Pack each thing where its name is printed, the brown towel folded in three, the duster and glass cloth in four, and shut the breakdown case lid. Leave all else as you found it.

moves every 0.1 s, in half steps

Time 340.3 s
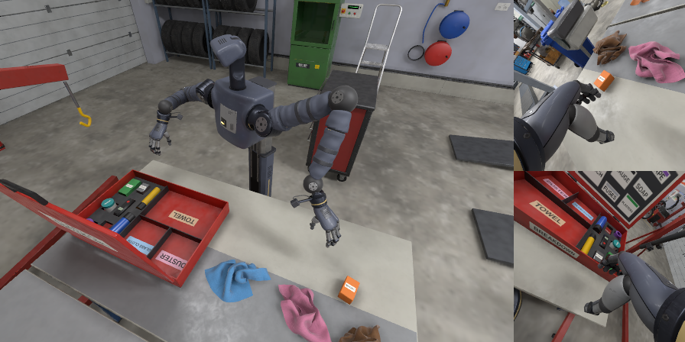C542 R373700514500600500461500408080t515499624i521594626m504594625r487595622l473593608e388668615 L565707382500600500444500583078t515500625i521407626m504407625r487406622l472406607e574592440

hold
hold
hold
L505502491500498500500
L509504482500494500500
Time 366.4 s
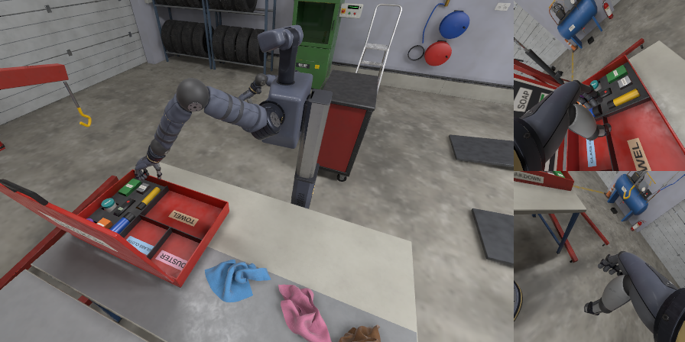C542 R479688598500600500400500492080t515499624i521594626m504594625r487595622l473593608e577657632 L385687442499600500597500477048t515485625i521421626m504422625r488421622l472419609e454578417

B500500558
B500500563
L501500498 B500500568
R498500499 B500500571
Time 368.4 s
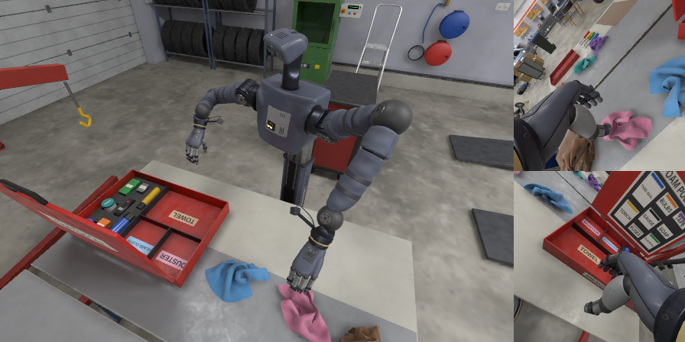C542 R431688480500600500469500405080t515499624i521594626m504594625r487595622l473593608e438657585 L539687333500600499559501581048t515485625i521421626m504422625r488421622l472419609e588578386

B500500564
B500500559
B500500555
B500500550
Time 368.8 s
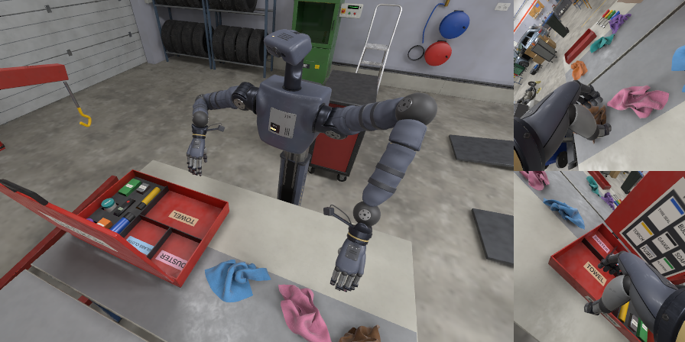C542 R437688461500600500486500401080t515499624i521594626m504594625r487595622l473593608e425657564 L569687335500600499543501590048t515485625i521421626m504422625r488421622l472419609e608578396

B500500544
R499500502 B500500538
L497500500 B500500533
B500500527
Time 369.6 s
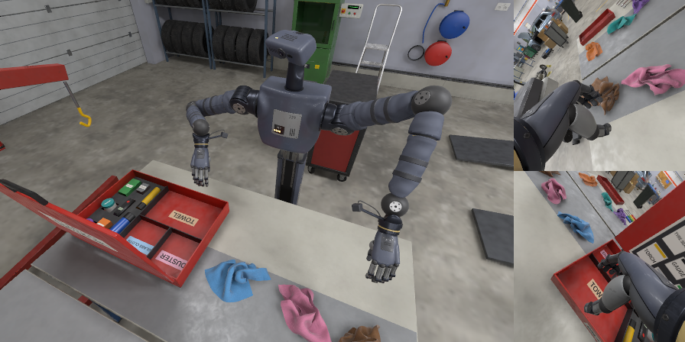C542 R445688446500600500501500400080t515499624i521594626m504594625r487595622l473593608e417657544 L593687340500600499529501596048t515485625i521421626m504422625r488421622l472419609e625578409

L498500499
hold
L500500500
hold
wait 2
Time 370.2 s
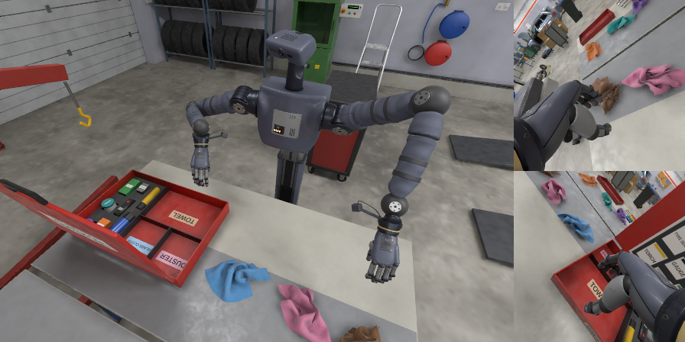C542 R445688446500600500501500400080t515499624i521594626m504594625r487595622l473593608e417657544 L593687340500600499530501596048t515485625i521421626m504422625r488421622l472419609e625578408

L501498498
L508494496497498500500
L516486493496494502500
L524480489493490502500
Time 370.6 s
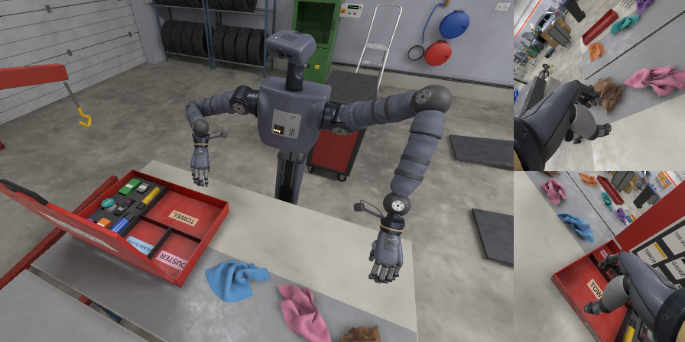C542 R444688446500600500501500400080t515499624i521594626m504594625r487595622l473593608e417657544 L595685339500600497527503596048t515485625i521421626m504422625r488421622l472419609e626578410

L534474486490486502500e542508524
L543472486489484504500e556514532
L550472486489482507500e559518535
L554474487489480507500e563524540
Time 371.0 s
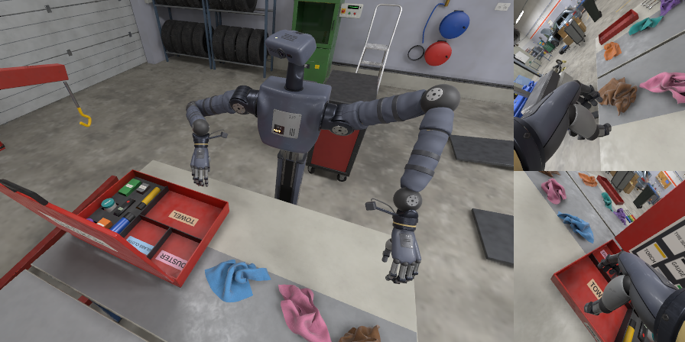C542 R444688446500600500501500400080t515499624i521594626m504594625r487595622l473593608e417657544 L605679335497599489514511598048t515485625i521421626m504422625r488421622l472419609e637580416

L555478493492478507500e569536542
L552488499495480506500e569548542
L546500504496482505500e567562538
L536512506499486504500e564574536
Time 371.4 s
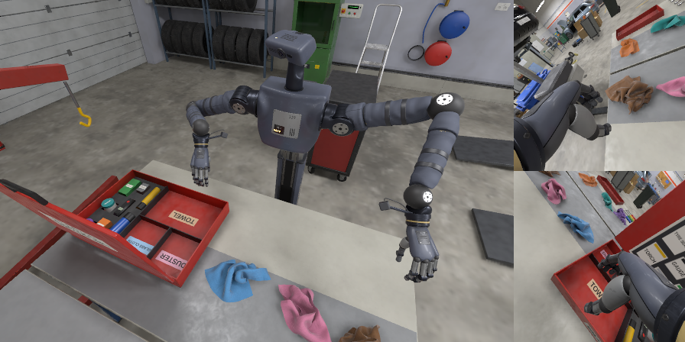C542 R444688446500600500501500400080t515499624i521594626m504594625r487595622l473593608e417657544 L616678335494599485499515599048t515485625i521421626m504422625r488421622l472419609e652591425

L525522507500488503500e557586531
L515532507502492501500e548598523
L501542508504496501500e536606513
L485544506506500499500e525614507
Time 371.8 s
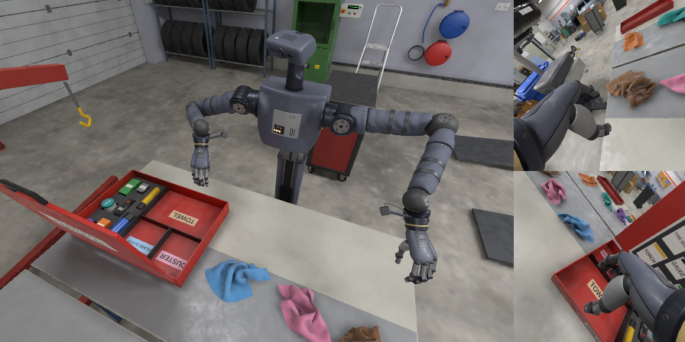C542 R445688446500600500501500400080t515499624i521594626m504594625r487595622l473593608e417657544 L618685337493599487494513599048t515485624i521421626m504422625r488421622l472419609e662611430

L471546505505502497500e513618497
L456544503505504497500e496618489
L445540504507508498500
L432532502507512498500
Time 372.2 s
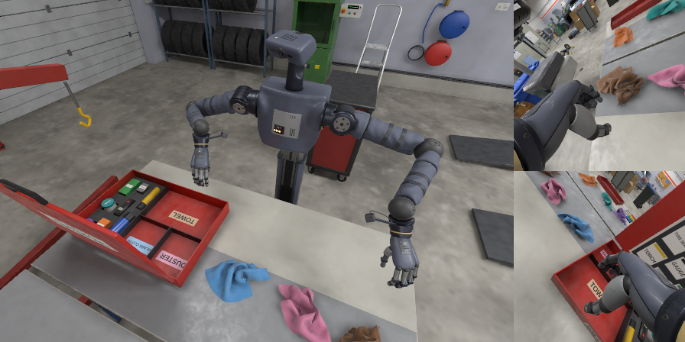C542 R445688446500600500501500400080t515499624i521594626m504594625r487595622l473593608e417657544 L607694338494599492499508600048t515485625i521421626m504422625r488421622l472419609e662636429

L422526501507512498500
L411518502507514498500e450600470
L405508503505518497500e440592467
L402502503504518498500e434578464
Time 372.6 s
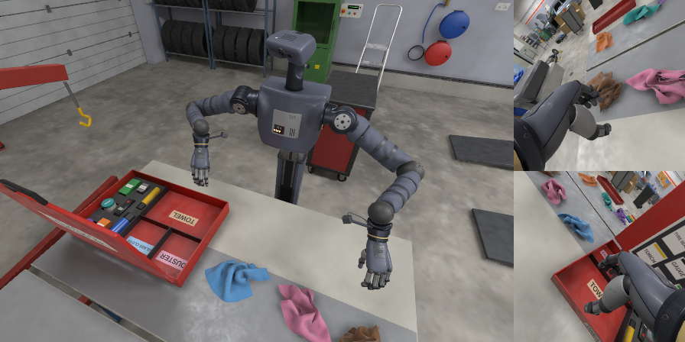C542 R445688446500600500501500400080t515499624i521594626m504594625r487595622l473593608e417657544 L590697338496600497509504600048t515485625i521421626m504422625r488421622l472419609e652658422

L403494506504518498500e432564463
L406486509504520498500e429554463
L410480510503520497500e430546466
L417478510500518497500e431536468
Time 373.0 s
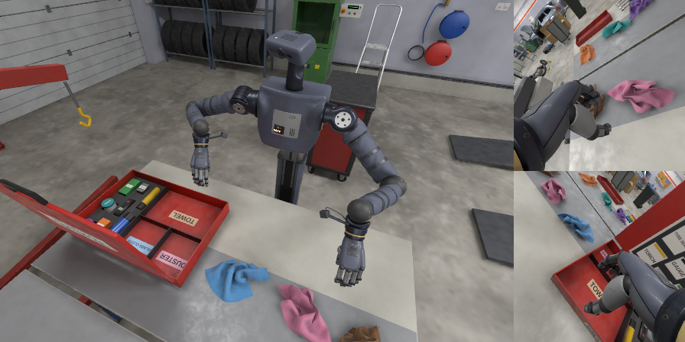C542 R444688446500600500501500400080t515499624i521594626m504594625r487595622l473593608e417657544 L568694340498600500525501597048t515485625i521421626m504422625r488421622l472419609e636670414

L424476511500516497500e437528473
L434476511501516498500e442520476
L444478512501514498500e449514480
L456480510500510497500e459510485
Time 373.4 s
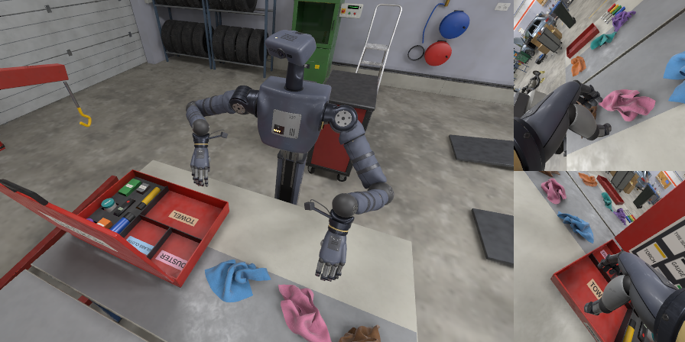C542 R444688446500600500501500400080t515499624i521594626m504594625r487595622l473593608e417657544 L555690343499600500534500594048t515485625i521421626m504422625r488421622l472419609e623675409

L468484508498508499500e469506488
L479488504500506500500e481504492
L489496504
hold
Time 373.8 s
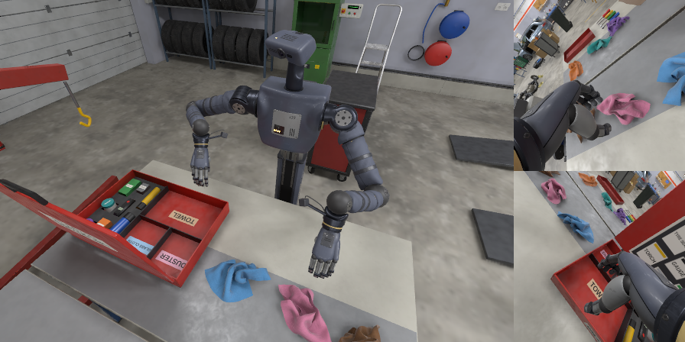C542 R444688446500600500501500400080t515499624i521594626m504594625r487595622l473593608e417657544 L550687344500600500538500592048t515485625i521421626m504422625r488421622l472419609e618676407

L500500500
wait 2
Ri500501500
Rt500498500i500503500m500501500
Rt500494500i500507500m500505500r500503500l500503499
Rt500491499i500507500m500509500r500507500l500506497
Rt500491499i500508499m500510500r500508500l500507497
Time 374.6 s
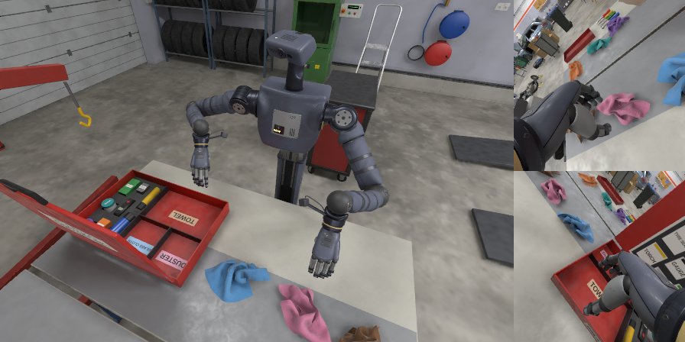C542 R444688446500600500501500400092t515493624i521601626m504599625r487598622l473596607e417657544 L550687344500600500538500592048t515485625i521421626m504422625r488421622l472419609e618676407

Rm500507500r500507500l500507496
Rr500506500l499507497
Rl499506497
hold
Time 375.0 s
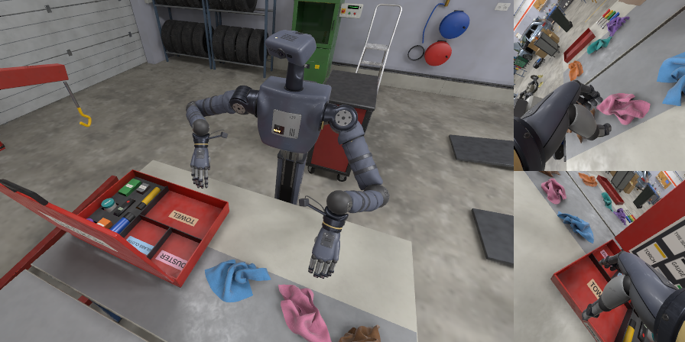C542 R444688446500600500501500400096t515488623i521604625m504606626r487607622l472603603e417657544 L550687344500600500538500592048t515485625i521421626m504422625r488421622l472419609e618676407

R500500497r500499500l500501499 L499500502500502500500
R502502491500498500500 L493502499500504500500
R505504478500494500500t500502501i500499500m500498500r500497500l500498501 L483504499498510499500i500501500r500501500l500501500
R505506463500490500500l500499501 L470508499498518499500
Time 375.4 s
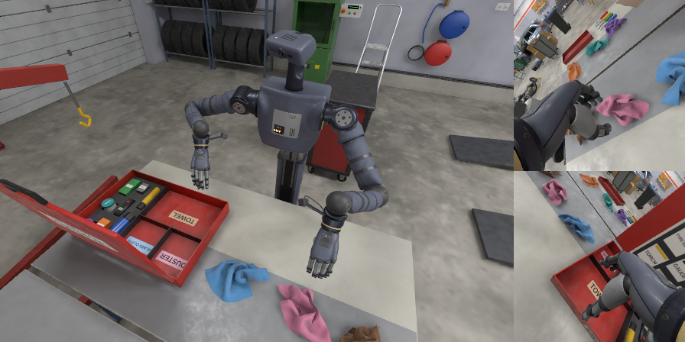C542 R445689443500600500503500400096t515488623i521603625m504606625r487605622l472603602e415656541 L548688344500600500542500591048t515485625i521422626m504422625r488421622l472419609e618676406

R504508447499486502500t500504501i500498500m500496500r500496500l500498502e480504442 L458510497500526500500t500499500m500501500r500501500
R507512434499482502500i500503499m501500500l500497502e495548427 L451514497500530500500
R510512424497480500500m500499500l500498501 L448514497497532500500r500501500l500501500
R511512419497478500500t500505500i500502499m500495500r500496500l500498501 L446514497497534500500
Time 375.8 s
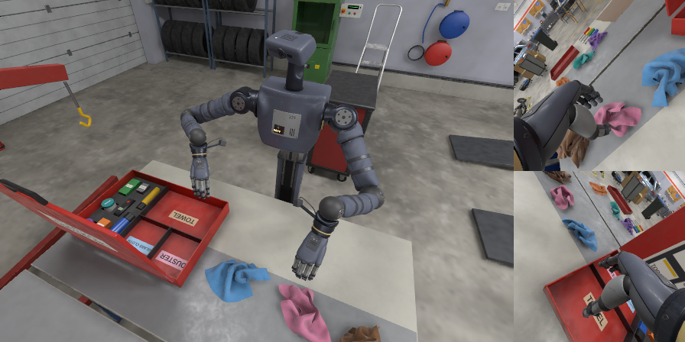C542 R446691432499600500514500401094t515492624i521598626m504603625r487602622l472601604e413663525 L539690344501600499558500581046t515484625i521422626m504422625r488422622l472419609e612676404

R513512418499478502500t500506500i500494499m500490500r500495500l500496502 L446514497498534499500i500501500m500501500r500501500
R513514418499478502500t500505500i500495499m500495500r500495500l500496502 L444514499498534499500
R513514418499478502500t500505500i500494499m500495500r500495500l500495502 L444514499500536500500t500498500i500501500r500501500l500501500
R513514418499476502500t500505500i500499499m500495500r500495500 L443514498499536502500t500499500
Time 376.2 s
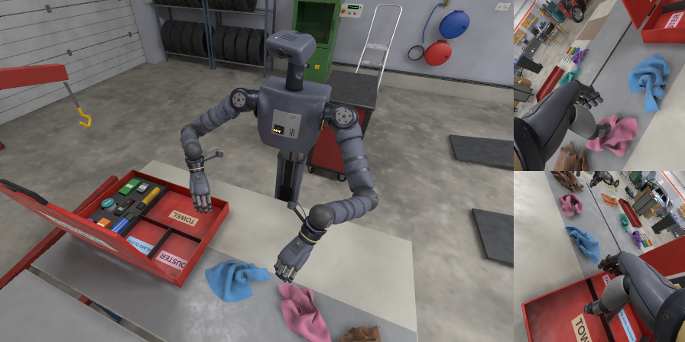C542 R449694412498600500532500405080t515499624i521593626m504595625r487595622l472595607e417672505 L526694343501600498579500561045t515483625i521423626m504423625r488423622l472420609e605675401

R511512416497478500500t500505500i500497500r500495500l500497501 L443516498497534500500i500501500m500501500
R511512416497478500500t500505500i500496500m500495500r500495500l500497501 L446516497497534500500
R511514419499478502500t500505500i500496500m500495500r500495500l500494501 L446514497500534500500t500499500i500501500r500501500l500501500
R511514419497478503500t500505500i500496500m500495500r500495500 L444514499500534500500
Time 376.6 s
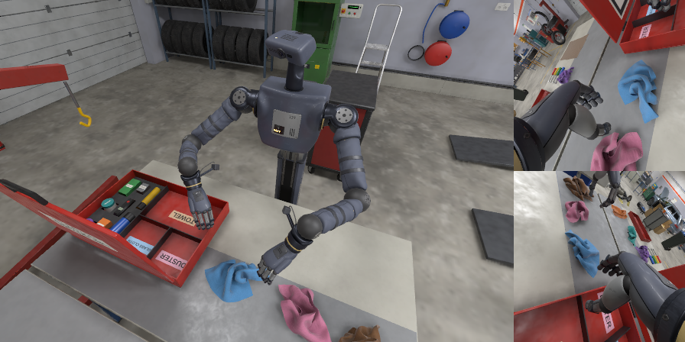C542 R451698393498600499548500412068t515505624i521588626m504589625r487589622l472589609e422674486 L514697342501600497593500538043t515483625i521424626m504424625r488423622l472421609e595673398

R510514418496478502500t500505500i500496500m500495500r500495500l500494500 L444514499497534500500i500501500m500501500
R511512416497478500500t500505500i500496500m500495500r500495500l500496500 L444514499497534500500
R511512419499478502500t500505500i500496500m500495500r500495500l500494500 L444514499498536499500t500499500r500501500l500501500
R511514419499478502500t500505500i500496500m500495500r500495500 L444514499498536499500
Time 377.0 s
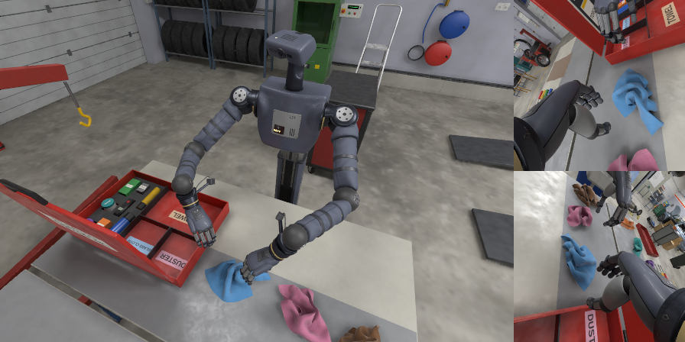C542 R454701375497600498563500422057t515511624i521583626m504582626r487582622l472582609e429672469 L501700342500600496599500512042t515482625i521425626m504425625r488424622l472422609e582669395

R510514424499480502500t500504500i500495500m500495500r500495500l500495500 L446512497497534500500i500501500
R509510435497484500500t500504500i500495500m500495500r500495500 L453512498497530500500
R507508449496486502500t500504500i500495500m500495500r500496500 L460510499500524500500
R505504465499490502500t500504500i500495500r500497500 L474506500500516500500
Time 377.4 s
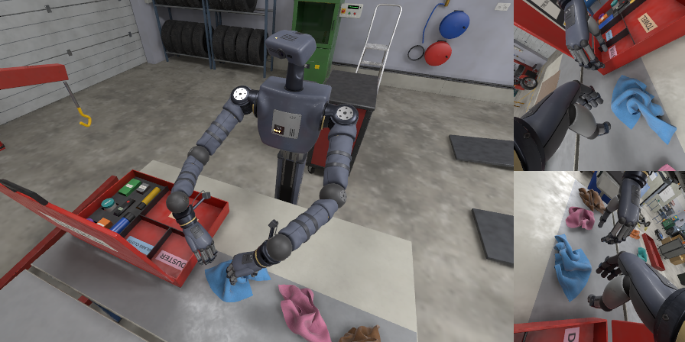C542 R455703360497600497573500431046t515516624i521577626m504576626r487576622l472577609e438666454 L491703341500600495599500489041t515481625i521426626m504425625r488425622l472423609e569662394

R502502481499496502500i500498500 L484502500497510500500
Rt500499500i500498500 L494500501
Rt500501500 L499498502500500500500
R500500500500500500500
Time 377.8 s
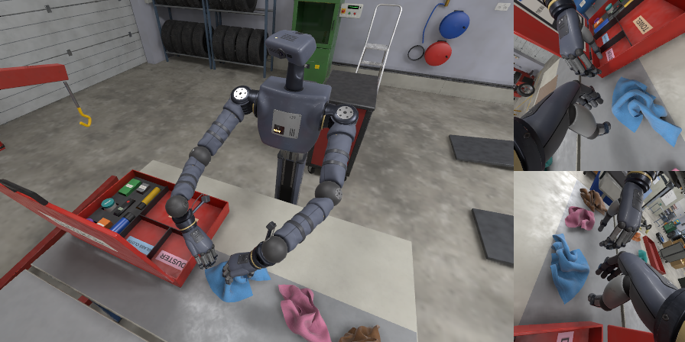C542 R456704358496600496574500433042t515518624i521574626m504574626r488575622l472577609e440665452 L489704341499600494599500485041t515481625i521426626m504425625r488425622l472423609e566660394

R500500500 L500500500
hold
hold
hold
R500504500 L502504501
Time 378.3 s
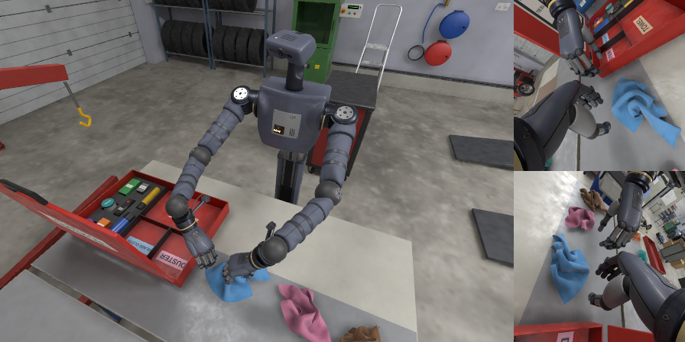C542 R456704358496600496574500433040t515519624i521574626m504574626r488575622l472577609e440665451 L488704341499600495599500485041t515481625i521426626m504425625r488425622l472423609e566660394

R500516500e500516500 L500516500e500516500
R500530500e500532500 L500530500e500532500
R500542500e500542500 L500542500e500542500
R500550500e502546501 L500552500e499544502
